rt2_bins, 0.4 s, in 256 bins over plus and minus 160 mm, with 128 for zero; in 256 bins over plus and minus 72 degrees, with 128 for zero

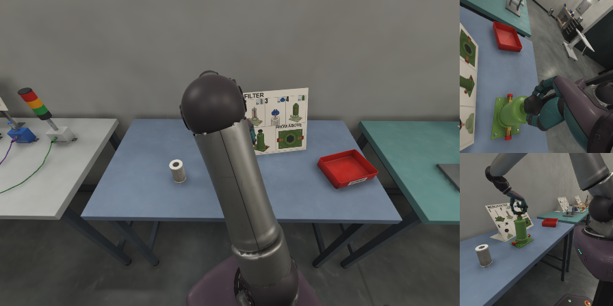R 476 -177 223, 0 0 -100, -85 -53 0, 42, tips 15 19 124, 24 75 125, 5 75 125, -10 40 63, -21 40 57. Base. Camera 13 116 742, 60 -32 -73, -47 -88 0

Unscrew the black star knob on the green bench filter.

0 127 128 128 128 128 189 183 129 129 127 128 127 128 128 127 128 128 128 126 128 128 126 128 128 128
